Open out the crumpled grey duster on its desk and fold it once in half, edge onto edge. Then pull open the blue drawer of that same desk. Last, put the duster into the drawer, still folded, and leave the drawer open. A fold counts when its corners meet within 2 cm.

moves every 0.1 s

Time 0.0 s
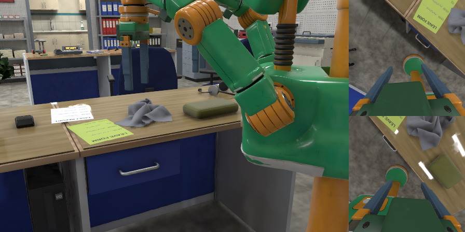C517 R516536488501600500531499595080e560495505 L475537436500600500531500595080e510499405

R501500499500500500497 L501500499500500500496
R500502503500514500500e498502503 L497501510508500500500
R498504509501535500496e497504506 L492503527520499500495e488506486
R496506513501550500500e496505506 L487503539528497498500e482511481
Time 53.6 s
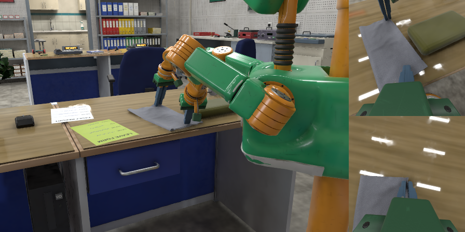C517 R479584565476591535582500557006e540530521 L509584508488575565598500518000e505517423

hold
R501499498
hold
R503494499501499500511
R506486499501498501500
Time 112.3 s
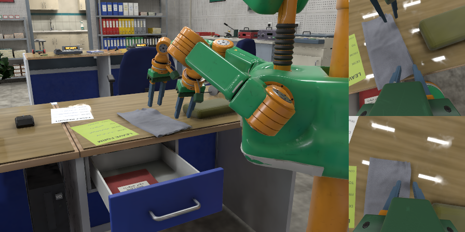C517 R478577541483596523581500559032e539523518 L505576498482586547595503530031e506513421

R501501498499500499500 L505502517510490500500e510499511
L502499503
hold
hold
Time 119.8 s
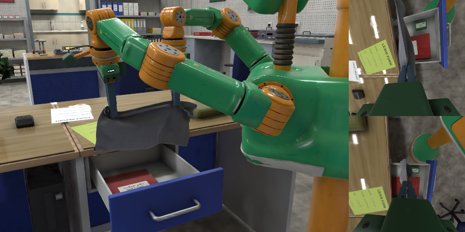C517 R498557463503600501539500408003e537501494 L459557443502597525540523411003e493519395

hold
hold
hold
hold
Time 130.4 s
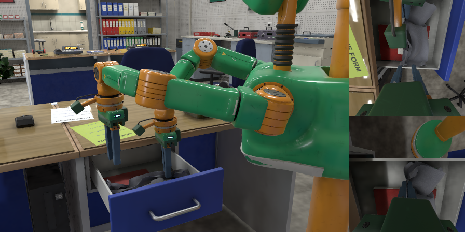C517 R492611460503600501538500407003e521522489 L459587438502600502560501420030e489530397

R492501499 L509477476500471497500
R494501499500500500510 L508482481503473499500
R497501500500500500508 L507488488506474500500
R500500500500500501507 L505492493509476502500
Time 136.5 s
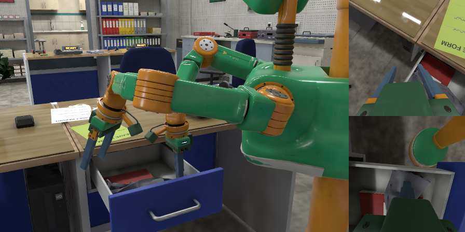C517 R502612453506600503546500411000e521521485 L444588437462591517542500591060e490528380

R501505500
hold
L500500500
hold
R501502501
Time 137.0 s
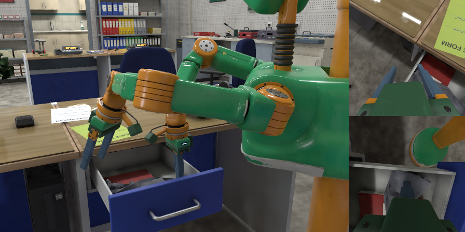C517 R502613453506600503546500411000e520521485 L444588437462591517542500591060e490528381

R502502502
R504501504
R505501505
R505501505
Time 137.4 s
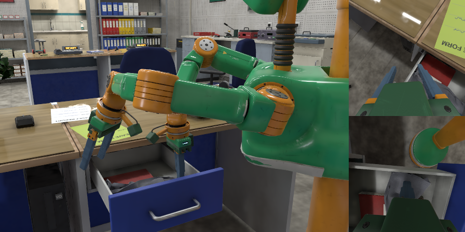C517 R503613454506600503546500411000e521521486 L444588437462591517542500591060e490528381

R504501504
hold
hold
hold
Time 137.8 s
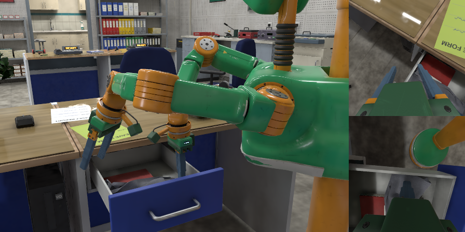C517 R503613455506600503546500411000e521520487 L444588437462591517542500591060e490528380

hold
hold
hold
hold
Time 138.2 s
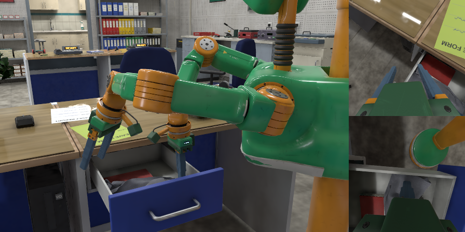C517 R503613455506600503546500411000e521520487 L444588437462591517542500591060e490528381

hold
hold
hold
hold
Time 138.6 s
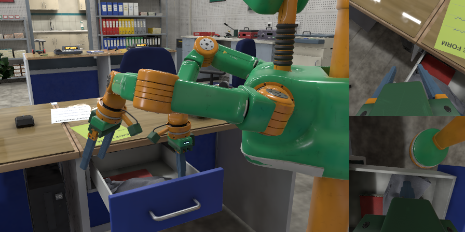C517 R503613455506600503546500411000e521520487 L444588437462591517542500591060e490528381

hold
hold
hold
R501495501
R501491501
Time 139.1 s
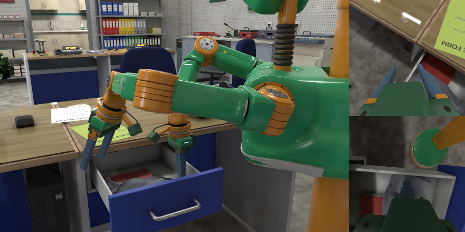C517 R503612455506600503546500411000e521520487 L444588437462591517542500591060e490528381

R501493500
hold
hold
hold
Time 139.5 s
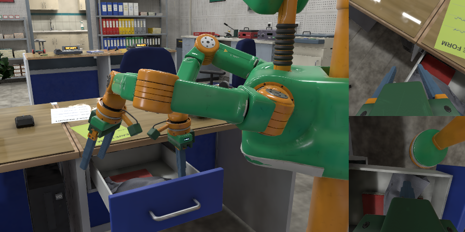C517 R503610455506600503546500411000e522519487 L444588437462591517542500591060e490528380

R502487502498500504519
R503476504496500508537
R506474508495500510500
R509480512495500510520
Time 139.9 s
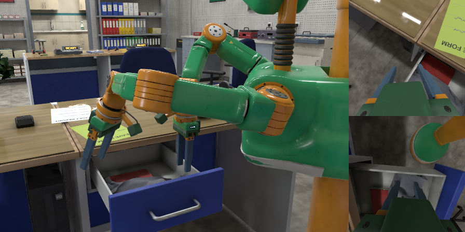C517 R505602457495600498546500411047e527511492 L444588437462591518542500591060e490528380

R513488517496500509500
R517494521496500508516
R519496523496500508500e524496532
R519497521496500507500e524506537
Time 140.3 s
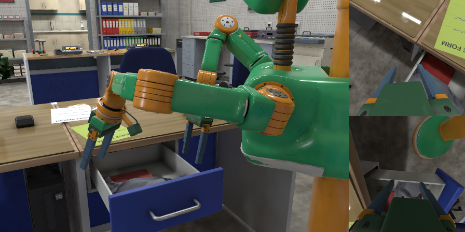C517 R512598465482598491546500411070e538505503 L444588437462591518542500591060e490528380

R512499513498500504500e515507524
R505500505e504504508
hold
hold
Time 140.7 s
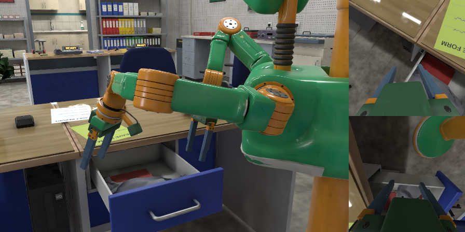C517 R514598467480597490546500411070e542507509 L444588437462591517542500591060e490528381

L505504501500490498500
L509508503500480496503e498498517
L511510504500476495500e498498521
L510509504501476495500e498500521
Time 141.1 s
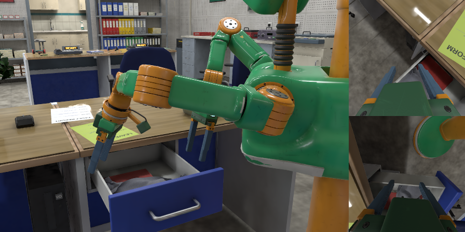C517 R514598468480597490546500411070e542507509 L447592438464593507515499599063e490527386

L510509503501476495500e498502522
L510510503501475494500
L510510503501476494500
L510510504501476495503
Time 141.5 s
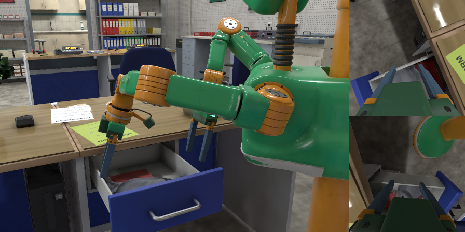C517 R514598468480597490546500411070e542507509 L451596439471596495479498598063e489528395

L510509504501476495500
L510509503501478495500
L506505501501487497500
L503502500500495499500
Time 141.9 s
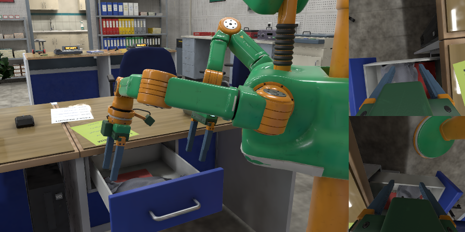C517 R514598468480597490546500411070e542507509 L454599441478597489455500589066e490531401

hold
hold
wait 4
L500500499
hold
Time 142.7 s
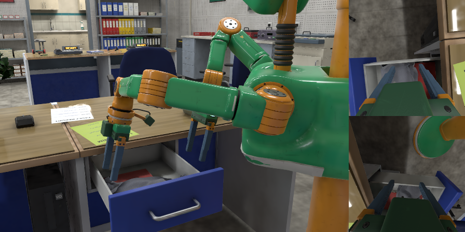C517 R514598468480597490546500411070e542507509 L454599441479597489455500589066e490532402

hold
L501499499
hold
L501500499500502500477
L504502499501511498500
L507505498502520495474
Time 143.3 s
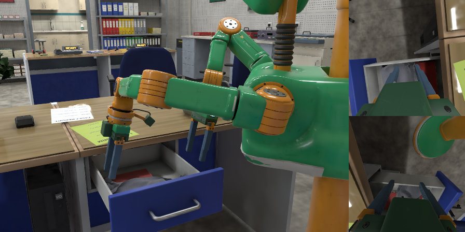C517 R514598468480597490546500411070e542507509 L454599440479597491460500592043e490532400

L508507498502523494500
L507509499501522495497
L504512499501518497500e498505496
L502514499500513498500
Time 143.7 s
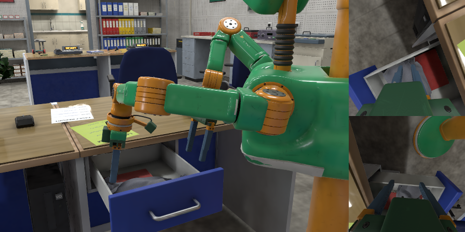C517 R514598468480597490546500411070e542507509 L456603440484599499491500600022e489534395

L501510499500507498500
L501503500
hold
hold
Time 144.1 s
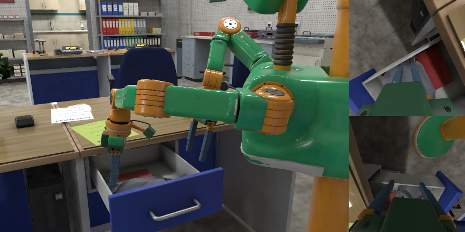C517 R514598468480597490546500411070e542507509 L457605440486599500497500600022e488535395

L501503499
L501507499
L501510499
L500509500500500500497
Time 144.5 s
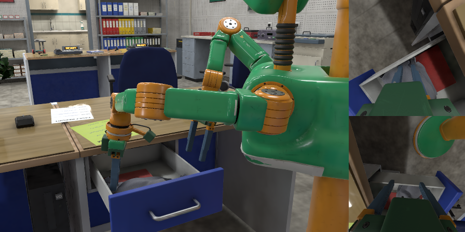C517 R514598468480597490546500411070e542507509 L457609440486599500497500600022e488536395

L500505501
L500501503500500501495
L502500503
L503500503
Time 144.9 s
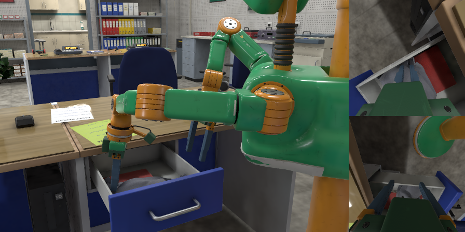C517 R514598468480597490546500411070e542507509 L457609441486599499497500600015e488537397

L502500503
L500499503
L499499502
L498500502500500500497
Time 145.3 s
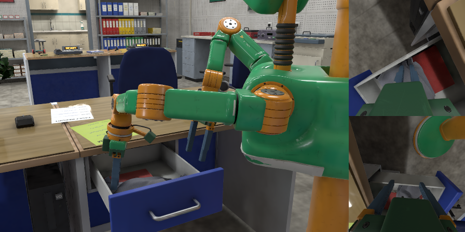C517 R514598468480597490546500411070e542507509 L456609442486599499497500600015e489537398

L499500501500500500496
hold
L501499500501500500503
hold
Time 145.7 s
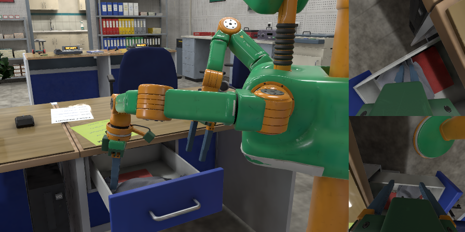C517 R514598468480597490546500411070e542507509 L456609443486599500497500600014e489538399

hold
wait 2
L499500498500500500495
L497500498500500500493
hold
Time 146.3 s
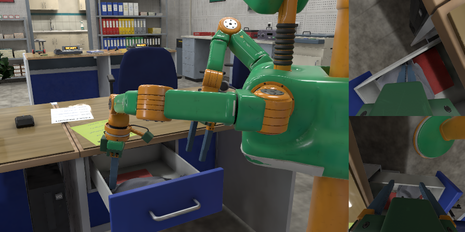C517 R514598468480597490546500411070e542507509 L455609442486599500497500600004e489538399

hold
hold
L501500499
L501500499500500501495
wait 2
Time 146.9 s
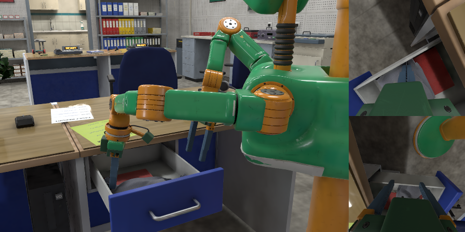C517 R514598468480597490546500411070e542507509 L455610442486599500497500600001e489538399

hold
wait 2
L500494500500491501500
L500489501500482502500
L499488502500478502500
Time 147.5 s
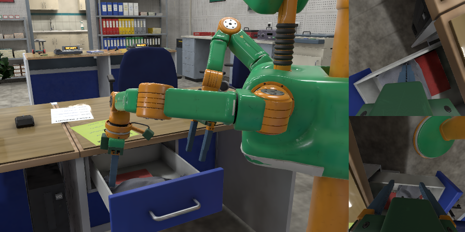C517 R514598468480597490546500411070e542507509 L455607443484599498484500599001e489537400

L499490502501478502500
L498494503502477503500
L497497504502477503500
L497498505503477503500
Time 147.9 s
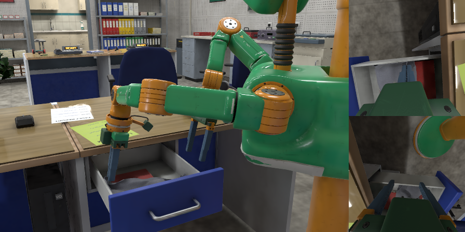C517 R514598468480597490546500411070e542507509 L454604444482598494453497588001e490536404

L497498505504477503500e503498511
L496499505504478503500
L496499505503480503500
L499499503502487502500
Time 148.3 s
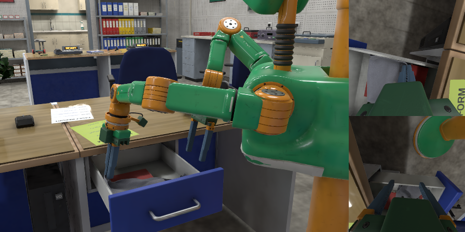C517 R514598468480597490546500411070e542507509 L452604446481598493430492570001e491536409

L500499501501495501500
hold
L501500499
hold
L501500499500500500510
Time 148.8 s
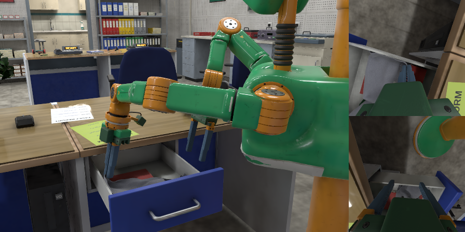C517 R514598468480597490546500411070e542507509 L452604447480598492424490565001e491536409

L502499499500500500508
L502499500500500500508
L502498500
L503498500500500500512
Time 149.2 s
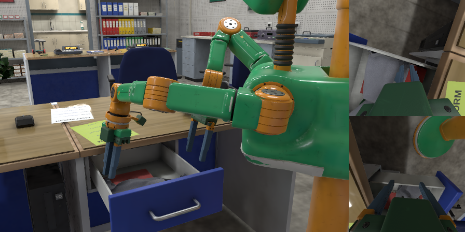C517 R514598468480597490546500411070e542507509 L452604447481598492424490565015e491536409

L505495502
L507491504500501500519
L506489500498507500500
L504488494496514500525
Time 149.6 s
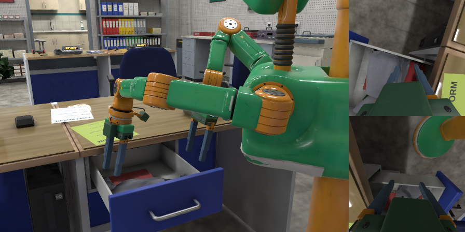C517 R514598468480597490546500411070e542507509 L454600448480598491427491567040e492534409

L502487490494519499500
L501488488493520499500
L501492491495514499500
hold
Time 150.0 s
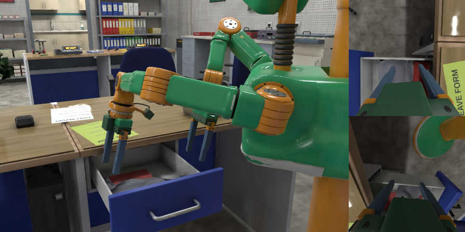C517 R514598468480597490546500411070e542507509 L454596444478597489447497584064e491531405

hold
hold
L501508502508499497490
L501517505516498493486
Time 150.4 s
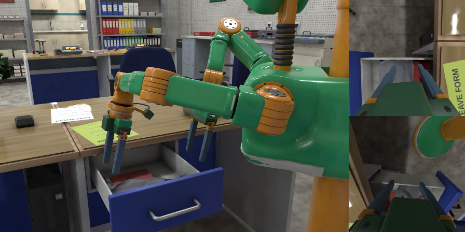C517 R514598468480597490546500411070e542507509 L454597445480598493447495584054e490532404

L500520504516498493500
L500519503512498495500
L501517502507499497500
L501517501
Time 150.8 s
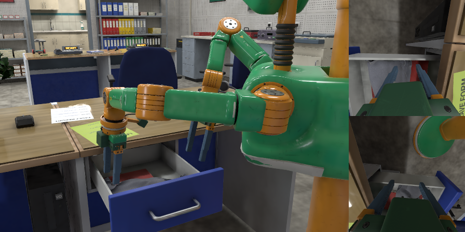C517 R514598468480597490546500411070e542507509 L454605447489599510443485581050e488538398

L501517500
L501516499e499506504
L502510497
L503503494
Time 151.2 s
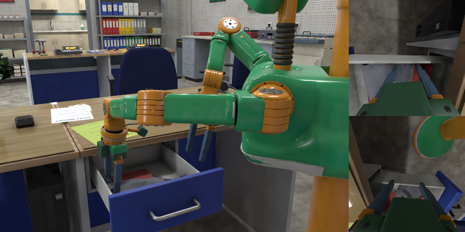C517 R514598468480597490546500411070e542507509 L454611446489599511443485581050e488540398

L504499493
L504499493
L503500493
L502500493
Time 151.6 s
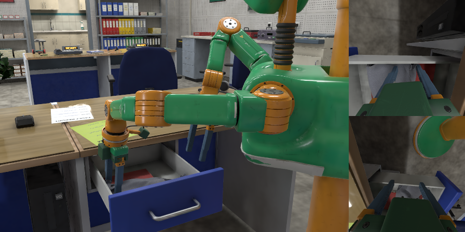C517 R514598468480597490546500411070e542507509 L455611444489599511444485581050e488539394

L502500493
L501500493
hold
hold
